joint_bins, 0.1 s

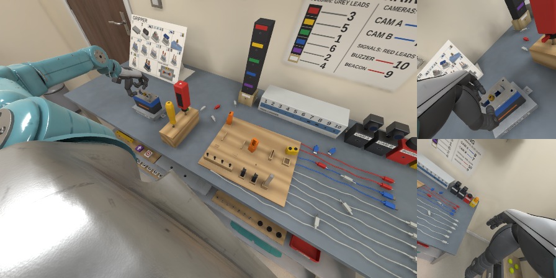R joints 106 93 -63 115 -88 91 -158, 369 -449 405, 0 0 -100, 100 0 0, 96, tips 15 -12 123, 21 106 124, 4 106 125. L joints 119 109 -123 75 100 -43 -26, 312 708 121, 1 1 -100, -98 -22 -1, 19, tips 17 -24 107, 16 -72 108, 6 -44 74. Torso joints 380. Base. Head 45 52. Camera 98 53 569, 43 43 -79, 71 -71 0

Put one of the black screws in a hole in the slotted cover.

128 128 128 128 128 128 128 255 128 128 128 128 128 128 128 128 128 128 128 129 128 128 127 128 47 128 128 128 128 129 127 128 128 128 128 128 128 128 128 128
